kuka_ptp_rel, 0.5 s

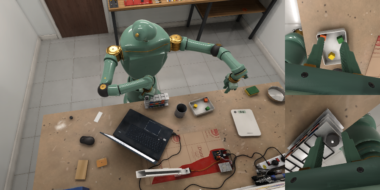R joints 100 27 -85 119 -130 116 86, 420 -68 881, 0 0 -100, -55 -84 0, 34. L joints 107 62 -73 73 139 -139 -44, 553 483 980, 0 0 -100, 95 -30 0, 31. Torso joints 208. Base. Camera 1082 -277 2036, -51 13 -85, 25 97 0

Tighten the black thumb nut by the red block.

R: PTP_REL {A1 7.45, A2 -0.02, A3 -7.83, A4 0.01, A5 8.57, A6 -9.96, A7 -54.85}
